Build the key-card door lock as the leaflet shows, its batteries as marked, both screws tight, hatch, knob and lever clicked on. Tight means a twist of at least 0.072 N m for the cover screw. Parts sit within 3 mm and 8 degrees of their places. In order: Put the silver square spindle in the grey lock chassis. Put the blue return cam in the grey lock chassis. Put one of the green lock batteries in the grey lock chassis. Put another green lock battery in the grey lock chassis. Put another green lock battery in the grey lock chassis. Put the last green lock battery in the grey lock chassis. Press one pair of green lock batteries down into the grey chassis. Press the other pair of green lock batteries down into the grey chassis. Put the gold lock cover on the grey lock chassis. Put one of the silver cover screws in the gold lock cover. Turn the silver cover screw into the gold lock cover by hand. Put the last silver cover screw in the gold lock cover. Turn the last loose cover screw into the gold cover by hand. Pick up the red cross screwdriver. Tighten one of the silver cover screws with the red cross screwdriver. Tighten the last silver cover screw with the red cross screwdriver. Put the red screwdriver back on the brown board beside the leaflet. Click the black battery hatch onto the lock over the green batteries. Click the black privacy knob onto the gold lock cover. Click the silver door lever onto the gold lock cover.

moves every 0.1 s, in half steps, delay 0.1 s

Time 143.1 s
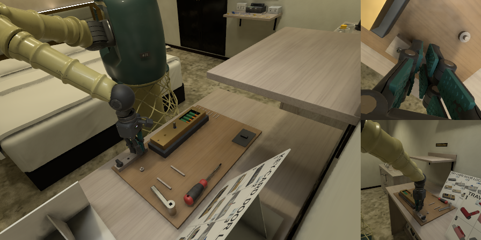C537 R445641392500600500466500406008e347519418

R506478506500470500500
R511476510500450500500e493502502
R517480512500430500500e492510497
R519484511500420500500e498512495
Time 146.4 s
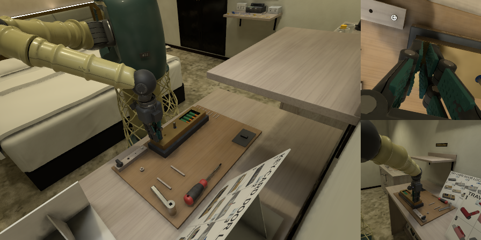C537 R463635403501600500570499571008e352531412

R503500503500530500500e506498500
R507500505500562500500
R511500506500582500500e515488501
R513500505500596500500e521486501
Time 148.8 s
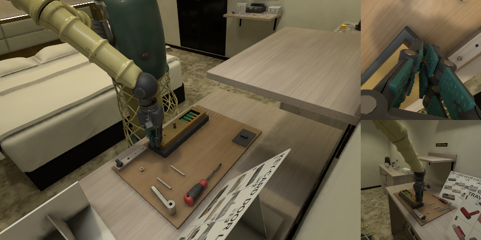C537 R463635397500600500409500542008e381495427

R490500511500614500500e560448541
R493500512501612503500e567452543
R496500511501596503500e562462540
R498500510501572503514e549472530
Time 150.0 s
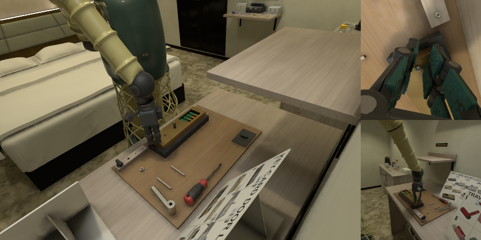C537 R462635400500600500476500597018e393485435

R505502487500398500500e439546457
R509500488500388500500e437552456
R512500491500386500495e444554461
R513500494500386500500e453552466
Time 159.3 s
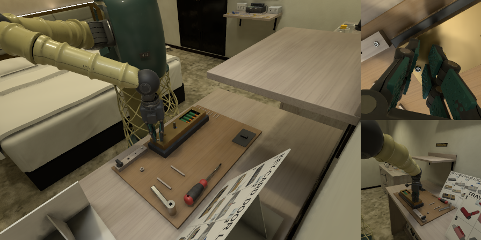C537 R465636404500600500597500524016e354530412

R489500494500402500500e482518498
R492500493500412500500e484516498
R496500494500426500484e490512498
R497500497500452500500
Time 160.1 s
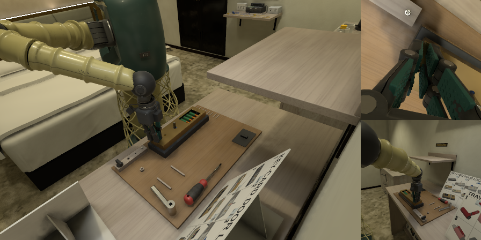C537 R462636402500600500546500589008e351534412

R504498506500544500500
R506498506500568500500e510490502
R511498506500588500500e515490501
R512498507500600500500e521484501
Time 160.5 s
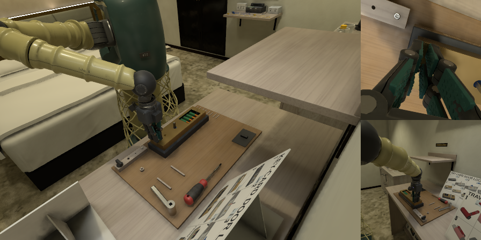C537 R463636403500600500576500565008e353531412

R514500503500602500500e521480501
R515500501500602500500e521482501
R513500498500602500500e520482503
R512500496498602499500e522480504
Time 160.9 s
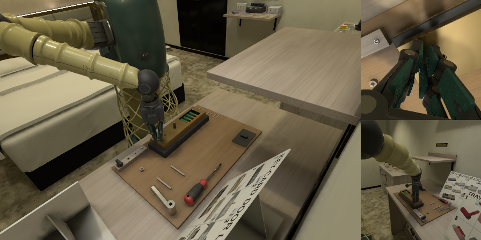C537 R466636404500600500600500493008e358527412

R513500494498604499500e522478504
R512500491500604500500e522478504
R510500491500604500500e521478506
R507500488500606500500e521476507
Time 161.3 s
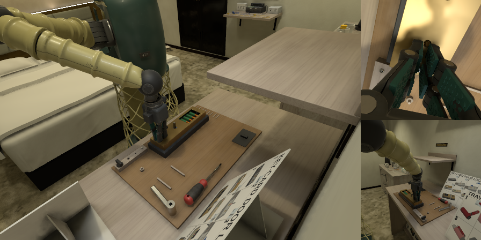C537 R469636402500600501565500424008e362523413

R505498487497606501500e521474507
R502498488497606501500e521476507
R500498487499606502500e519468511
R496498488500606500500e519466513
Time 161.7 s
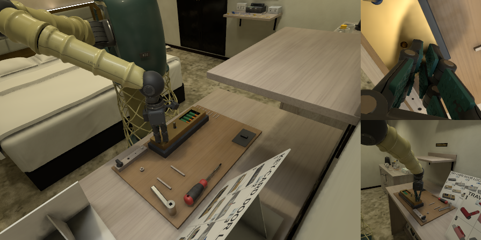C537 R469636399500600500490500400008e367517415

R493498489499606502500e517468512
R491498490499606502500e518464515
R490498492499610502500e522462516
R488498493499610502500e523462519
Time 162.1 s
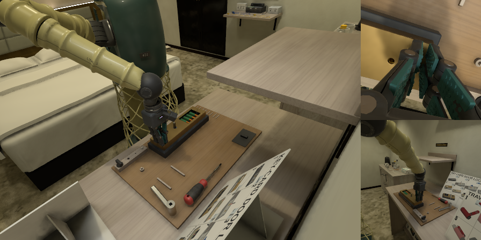C537 R467636397501600501421501439008e370510418

R486498497499610502500e524458522
R487498500499610502500e528456523
R487498502499610502500e535452526
R487498506501610503500e540452530
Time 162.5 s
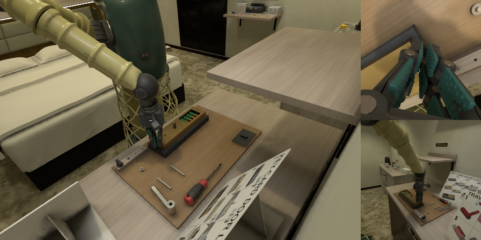C537 R464636396501600500402501518008e376501423

R488498509501612503500e546450532
R492498510499598502500e544456531
R495498509499576502514
R498498506502546501510
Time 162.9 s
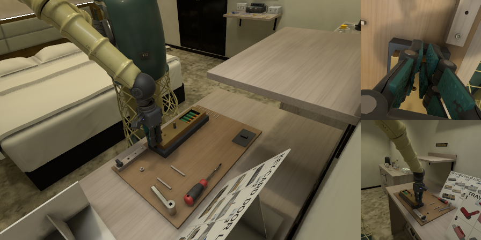C537 R462636398500600500442500582008e385492429

R499498502500518500500
R498500499500504500500
hold
hold
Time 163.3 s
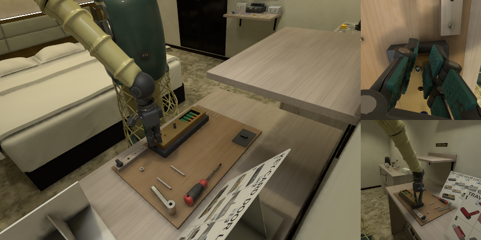C537 R462636399500600500455500589018e386490430

R503500497500474500500
R504500495500446500500e471526479
R507500492500418500503
R511500493500398500500e457548467
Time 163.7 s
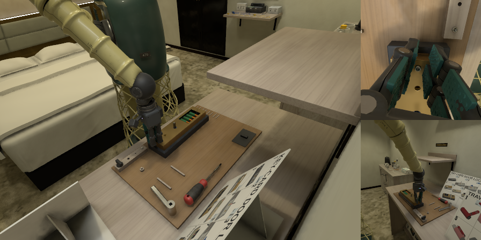C537 R462636398500600500432500573018e381495426

R513500494500390500500e457552467
R514500497500390500495e463548472
R515500501500388500500e471546475
R514500503500388500500e474542478
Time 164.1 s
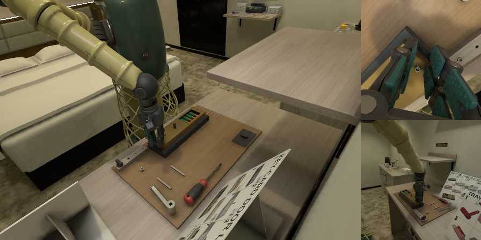C537 R465636396500600500400500499018e373506420

R513500505500392500500e477540481
R512500509500394500500e481536482
R511500510500394500500e482532485
R509500512501392498500e483532488
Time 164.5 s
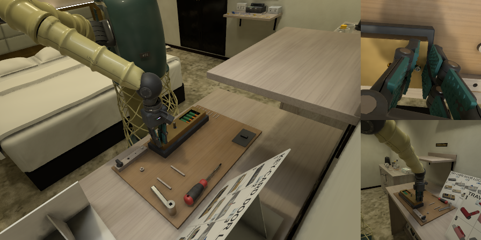C537 R468635397499600500433500426016e368514416

R506502513501394498500e483530489
R503500514500394500500e483528489
R502500513500394500500e484526490
R497502514500394500500e482526491
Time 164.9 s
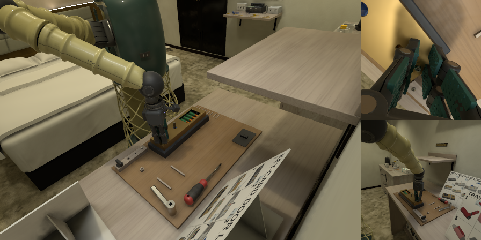C537 R469635400500600500508500400016e365520414

R495500515500394500500e477522494
R491500512500394500500e477524494
R491500507500396500500e479524494
R491500507500398500500e478522496
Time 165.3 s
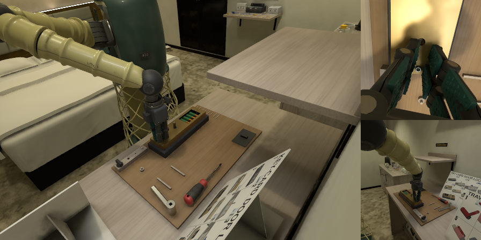C537 R468636403500600500577500436016e360525413

R489500507500398500500e475520497
R488500504500398500500e475518497
R487500500500398500500e475518497
R489500496500400500500e480522497
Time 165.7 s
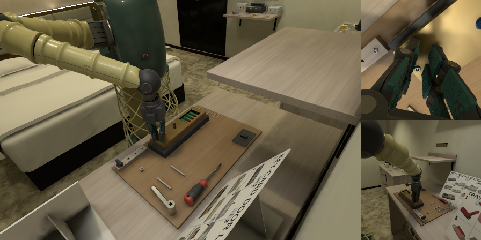C537 R466636404500600500600500509016e355530412

R489500494500400500500e482518498
R489500494500402500500e485516499
R491500495500412500500e485514499
R496500494500428500484e490514498
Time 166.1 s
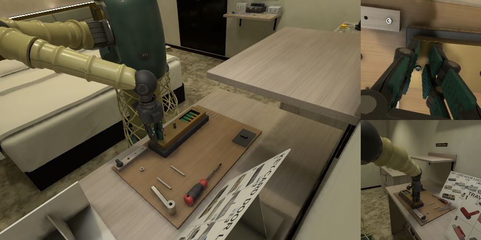C537 R463636403500600500567500574016e351533412

R498500495500454500500
R498500499500480500500
hold
hold
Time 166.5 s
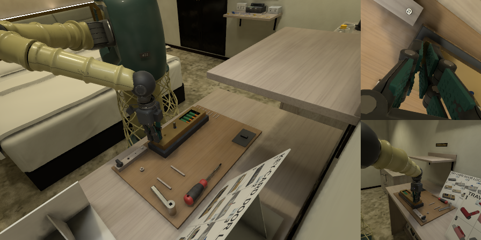C537 R462636402501600500543500590008e350534412

R501500503499516502500
R502500505499542502500
R505500508500566500500e508492501
R507500509500584500500e513492500
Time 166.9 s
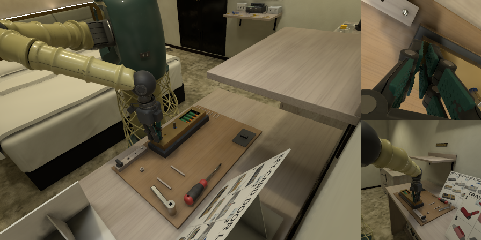C537 R463636403500600500561500579008e352533412

R510500508502594501500e515486501
R512500507503600499500e516484502
R513500505500602500500e519486500
R512500502500600500500e521482501
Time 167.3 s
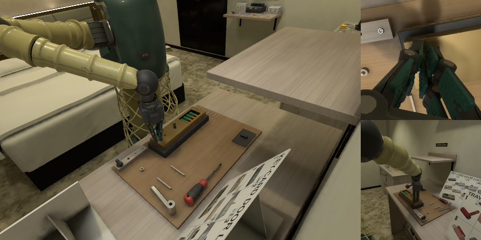C537 R465636404500600500598500518008e356529412

R513500498500600500500e520480503
R512500496500604500500e520480503
R513500494500604500500e520480503
R510500491498604499500e519478505
